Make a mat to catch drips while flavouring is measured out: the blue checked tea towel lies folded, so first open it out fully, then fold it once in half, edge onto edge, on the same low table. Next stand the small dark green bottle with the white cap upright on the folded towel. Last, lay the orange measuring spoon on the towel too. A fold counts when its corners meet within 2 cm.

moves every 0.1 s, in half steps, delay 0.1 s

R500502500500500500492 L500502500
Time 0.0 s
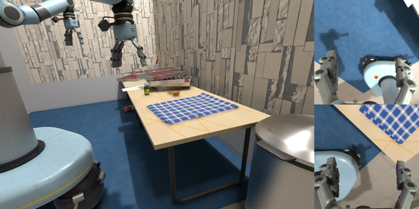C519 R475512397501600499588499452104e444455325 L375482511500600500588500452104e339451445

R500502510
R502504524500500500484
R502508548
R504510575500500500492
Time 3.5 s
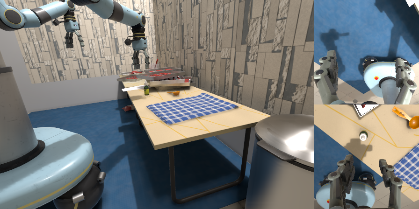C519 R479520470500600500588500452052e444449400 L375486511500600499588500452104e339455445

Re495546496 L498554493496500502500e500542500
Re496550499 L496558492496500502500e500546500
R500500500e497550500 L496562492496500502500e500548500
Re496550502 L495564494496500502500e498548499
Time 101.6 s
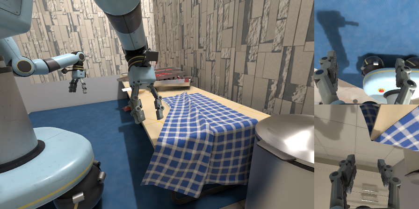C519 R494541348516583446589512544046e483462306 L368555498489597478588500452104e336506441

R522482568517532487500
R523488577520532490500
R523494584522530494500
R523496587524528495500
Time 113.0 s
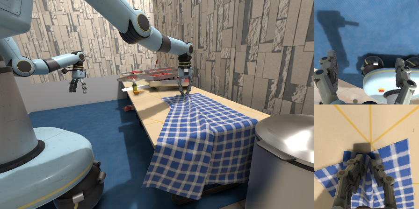C519 R536559459500600500600500494012e482480404 L368555498489597478588500452104e336506441

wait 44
R500502500500500500494
R500502500500500500494
R500502500500500500494
hold
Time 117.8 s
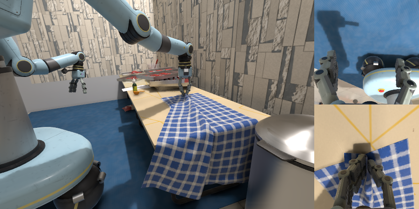C519 R536559459500600500600500494003e482480404 L368555498489597478588500452104e336506441

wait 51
R500496500
R499486502
R499474502
R495466504
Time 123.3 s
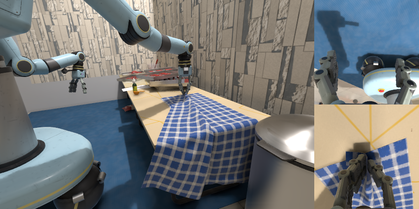C519 R535556459500600500600500494003e482480403 L368555498489597478588500452104e336506441

R484458508
R475452514
R470452517
R471456519
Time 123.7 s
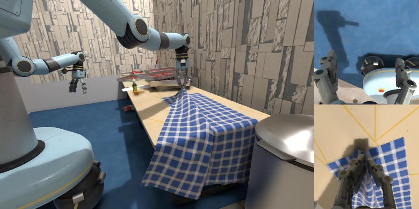C519 R532547461500600500600500494003e480484401 L368555498489597478588500452104e336506441

R475466514
R483478510
hold
R499498502
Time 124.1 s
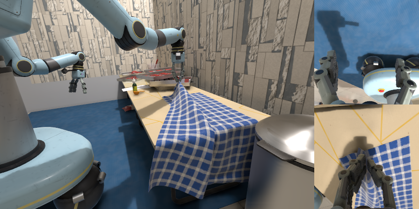C519 R528540464500600500600500494003e478485401 L368555498489597478588500452104e336506441

hold
hold
hold
hold
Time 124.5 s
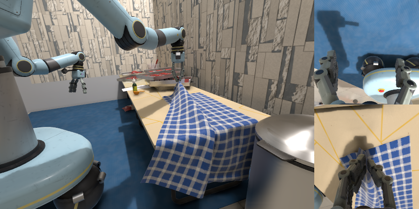C519 R527540464500600500600500494003e478485401 L368555498489597478588500452104e336506441

hold
hold
hold
hold
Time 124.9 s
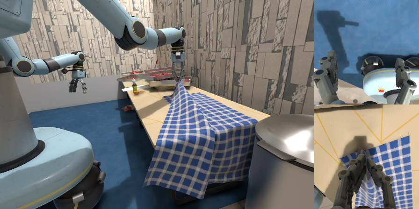C519 R528540464500600500600500494003e478485401 L368555498489597478588500453104e336506441

hold
hold
hold
hold
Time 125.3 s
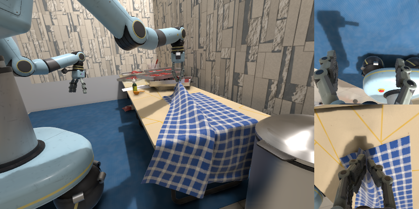C519 R528540464500600500600500494003e478485401 L368555498489597478588500453104e336506441

hold
hold
hold
hold
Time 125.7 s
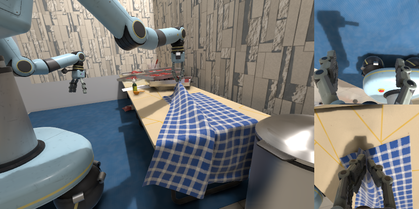C519 R528540464500600500600500494003e478485401 L368555498489597478588500453104e336506441

hold
hold
hold
R492492501503500502500
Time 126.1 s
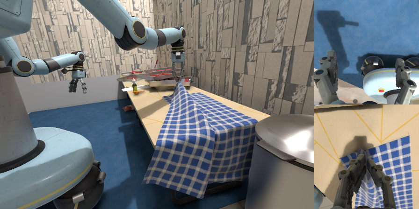C519 R528540464500600500600500494003e478485401 L368555498489597478588500452104e336506441

R482478504509500504500
R470460507516500505500
R458446509522500507500
R447440508523500509500
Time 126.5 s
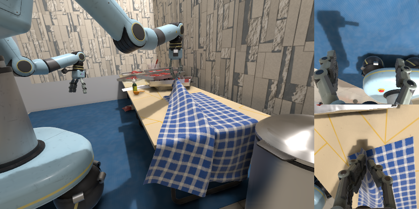C519 R523534465497600509600503494003e478487398 L368555498489597478588500452104e336506441

R436442505523500512500
R424452502519500511500
R415462497516498512500
R409468495513498512500
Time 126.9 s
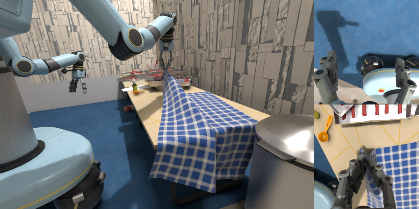C519 R509522466491597524599511495003e476493389 L368555498489597478588500453104e336506441

R407472491512498511500
R407478491511500513500
R408488490508500513500
R412506488506498512500
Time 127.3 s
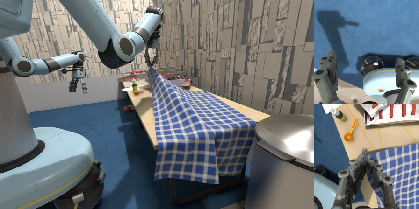C519 R490516464484593532598518497003e469499383 L368555498489597478588500452104e336506441

R416522486505498511500
R419534485502498511500
R420538484500498510500
R422540485500498510500
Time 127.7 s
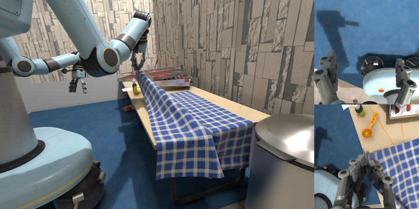C519 R472521461477591534597525498003e456505378 L368555498489597478588500452104e336506441

R423540483500498510500
R432544485498498509500
R445548487498498506500
R463558490495498504500
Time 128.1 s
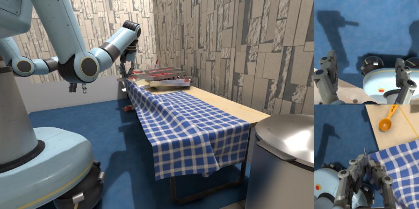C519 R458528458471590533595531499003e440508374 L368555498489597478588500452104e336506441

R474566491492498501500
R483568493492500501500
R486568492492500501500
R489568492492498501500
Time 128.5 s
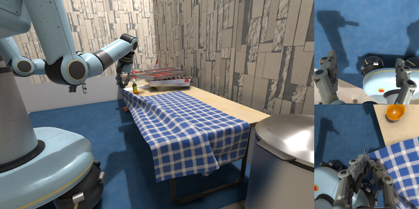C519 R451543456469591528595532499003e431509372 L368555498489597478588500452104e336506441

R489562495493498500500
R491548496494500498500
R494530495496500499500
R497516498
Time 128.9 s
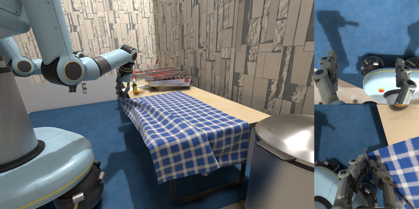C519 R449555455469592523595532498003e428509372 L368555498489597478588500452104e336506441

hold
hold
hold
hold
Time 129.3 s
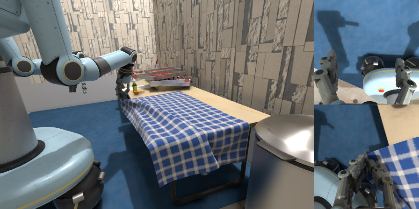C519 R449556454469592522595532498003e428509372 L368555498489597478588500452104e336506441

hold
hold
hold
hold
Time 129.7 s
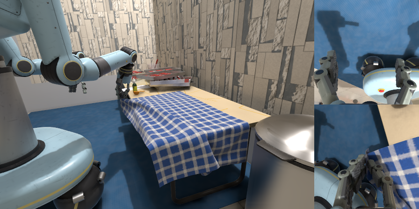C519 R449556454469592522595532498003e428509372 L368555498489597478588500452104e336506441

hold
hold
hold
hold
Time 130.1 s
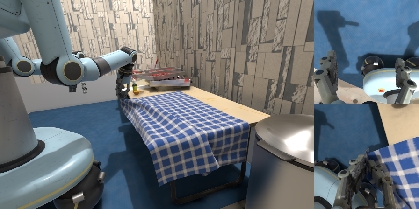C519 R449556454469592522595532498003e428509372 L368555498489597478588500452104e336506441

hold
hold
hold
R501504498500500500515
R501506498500500500534
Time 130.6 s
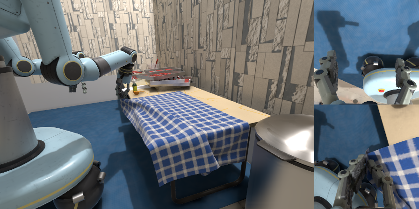C519 R449556454469592522595532498003e428509372 L368555498489597478588500452104e336506441

R500510500
R500514500500500500532
hold
R504498498500500500510
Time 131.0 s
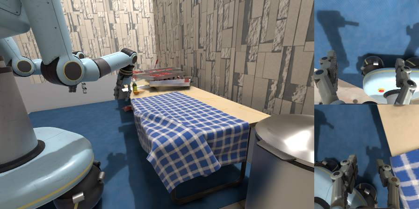C519 R449558454469592522595532498045e428509372 L368555498489597478588500452104e336506441

R506476495
R509456494
R512444491
R518440489500504500500
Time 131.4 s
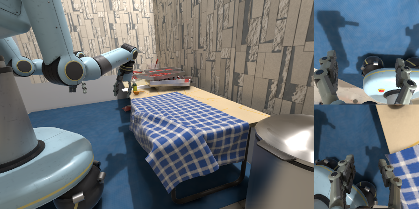C519 R451551453469592522595532498049e429509372 L368555498489597478588500452104e336506441

R533446485496512499500
R553456482494520498503
R570468479492528497500
R579478476490532497500
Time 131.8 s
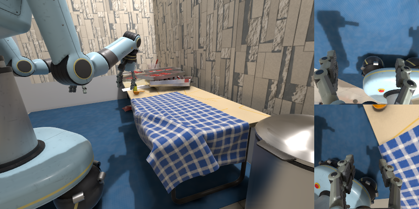C519 R457541451472593523594531489050e437509370 L368555498489597478588500453104e336506441

R583482474490536497500
R586482474491536496500
R586482474491536496500
R587484472491538496507
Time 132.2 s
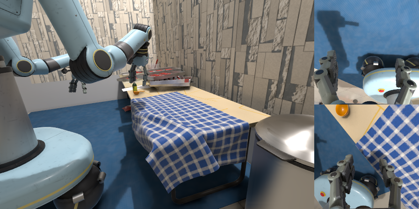C519 R477535445481596522588526461052e454506364 L368555498489597478588500453104e336506441

R590486472488538496500
R591490470488536496512
R594498470488536496500
R598506468488536496508
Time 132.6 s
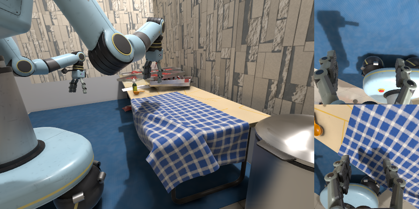C519 R497532439490598518574520436066e471500359 L368555498489597478588500453104e336506441

R601508467485536497500
R599508466485536497508
R599508466486536495500
R599508466488534496504
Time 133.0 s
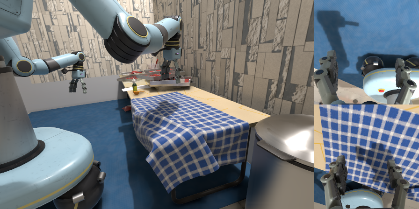C519 R518533432495599510554511417080e482493357 L368555498489597478588500453104e336506441

R596508467488534496500
R590508469488532496500
R568508478491524496500
R544506488492514497500
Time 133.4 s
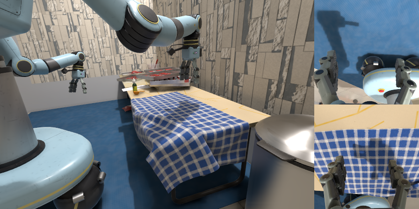C519 R538535425499600502533503406083e490486360 L368555498489597478588500452104e336506441

R520504493497506498500
hold
hold
hold
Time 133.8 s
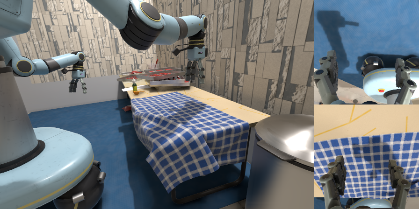C519 R542535424500600500529501404083e492485362 L368555498489597478588500452104e336506441

hold
L500504500
R500514500e502510501 L498516499499500502500e502512501
R500534497497500500500e506528499 L498532496e500530500
R498552496e507542498 L498548496e498546499
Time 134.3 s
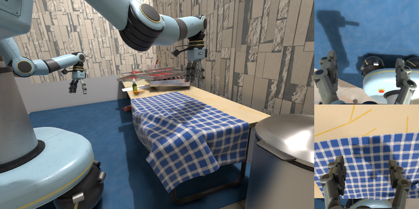C519 R542537424500600500529500404083e492486362 L368558498488597478588500452104e337507441

R498552499e506544495 L498552499500500500500e500550500
R502548501e509542494 L500550500e500548503
R502538501e513538492 L502540504e500546503
R500520503503500500500e514526491 L504522505501500498500e502538504
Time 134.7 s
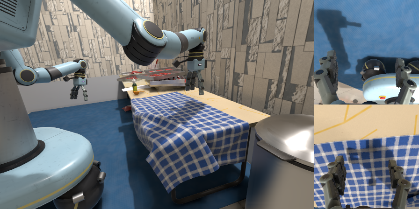C519 R542548423500600499529499404083e493495362 L367568497488597477588500452104e336517441

R500502503 L502506504
hold
L500502500
L498504499500500500500
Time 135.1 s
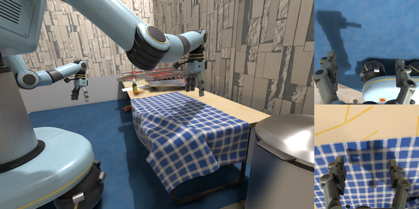C519 R542548424500600500529500404083e495498360 L368569498489597478588500452104e337522442

R500504500
R497504500501500498500
R494506498502500494500
R489510495504502488500
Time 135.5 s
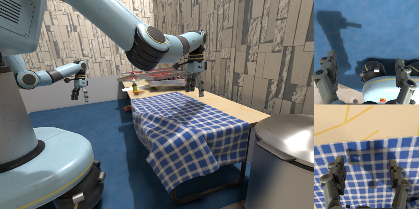C519 R542549424501600501529501404083e494498360 L368569498489597478588500452104e336522442

R482514494507502483500
R476518492508500479500
R476522492508500479500
R482524494507500483500
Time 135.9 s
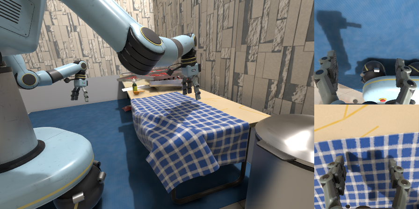C519 R538552423514599505528501404083e491500352 L368569498489597478588500453104e336522442

R490528497506500492500
R496528499502500497500
R498522499
R498514499
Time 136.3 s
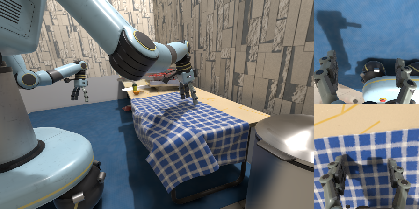C519 R536556422520598509528503404083e487502347 L368569498489597478588500453104e336522442

hold
hold
hold
R500510500
R501520498
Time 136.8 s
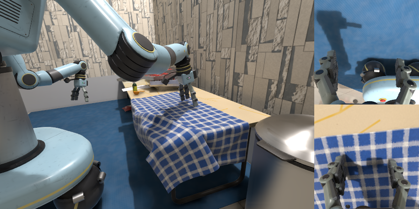C519 R536558422520598508528502404083e486503347 L368569498489597478588500452104e336522441

hold
R500508500
hold
hold
